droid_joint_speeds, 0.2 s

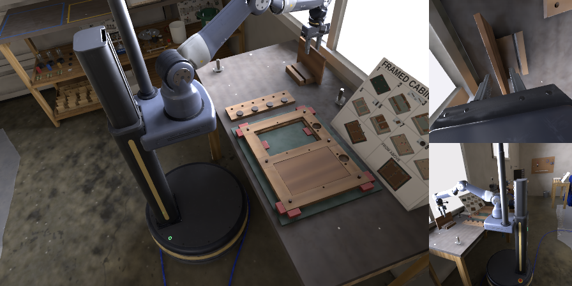R joints -12 71 31 0 79 -78, 704 135 133, -1 0 -100, -100 0 1, 39. Torso joints 548. Base. Camera -22 -867 846, 14 66 -74, 94 -31 -10

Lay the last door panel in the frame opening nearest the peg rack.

[0.00, 0.00, -0.01, 0.00, 0.01, 0.00, 0.98, 0.000, 0.000, 0.000, 0.00]
